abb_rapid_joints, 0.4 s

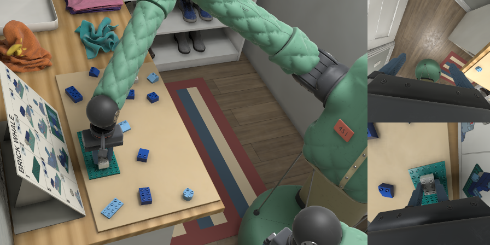R joints -47 128 31 100 113 -65 -40, 775 -458 51, 0 0 -100, 94 -35 0, 30. L joints 101 43 -81 107 -77 103 -113, 719 151 241, 0 0 -100, 0 -100 0, 110. Torso joints 455. Camera 1238 229 1134, -52 -45 -73, -75 64 14
T_ROB_R: MoveAbsJ [-47.2,128.4,31.4,99.6,112.8,-65.3,-39.8], vmax, fine, tool0;
T_ROB_R: g_MoveTo 30.4;
T_ROB_L: MoveAbsJ [101.0,42.6,-80.6,107.2,-77.4,103.4,-113.3], vmax, fine, tool0;
T_ROB_L: g_MoveTo 110.0;
Set_torso [454.5];

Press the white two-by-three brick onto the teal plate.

T_ROB_R: MoveAbsJ [-47.9,128.9,31.6,99.4,112.8,-64.7,-39.4], vmax, fine, tool0;
T_ROB_R: g_MoveTo 20.9;
T_ROB_L: MoveAbsJ [101.0,42.6,-80.6,107.1,-77.4,103.4,-113.4], vmax, fine, tool0;
